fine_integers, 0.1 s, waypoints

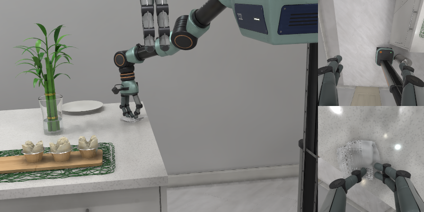R 409 -644 928, -7 11 -99, 63 -76 -13, 17, tips 0 -19 146, 12 15 146, -12 15 146. L 413 361 1343, 0 0 -100, 0 -100 0, 126, tips 0 75 145, 12 -74 147, -12 -74 147. Camera 485 1097 1415, -10 -96 -25, -99 12 -4
40879,-64430,92771,-28378,-10208,497,1661,0,-1878,14587,1151,1502,14550,-1152,1485,14552,41286,36071,134285,-31402,-1,45,12610,0,7515,14544,1152,-7409,14653,-1151,-7409,14652

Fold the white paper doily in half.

40427,-64128,92743,-28335,-10203,601,3404,0,-2712,14584,1152,2393,14659,-1151,2568,14653,41100,36144,134328,-31413,-5,15,12610,0,7516,14543,1152,-7410,14652,-1151,-7410,14652
